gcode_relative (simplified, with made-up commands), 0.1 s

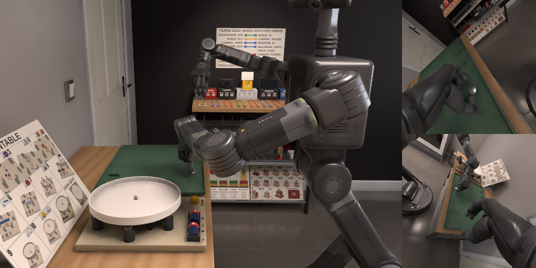R 356 -507 264, 0 0 -100, 32 95 0, 36, tips 15 21 124, 24 72 125, 6 72 125, -10 40 66, -21 39 60. L 395 -171 23, -1 0 -100, -1 100 1, 26, tips 16 -18 107, 16 -76 108, 6 -44 74, -10 -40 66, -21 -39 60. Base. Camera 356 1051 524, 1 -96 -28, -100 -1 1

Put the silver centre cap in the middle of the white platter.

T2 G91 G1 X-0.4 Y0.6 Z-1.4 A0.0 B0.0 C0.0 S24.8
T2 M100 (thumb) -0.7 2.5 -0.7
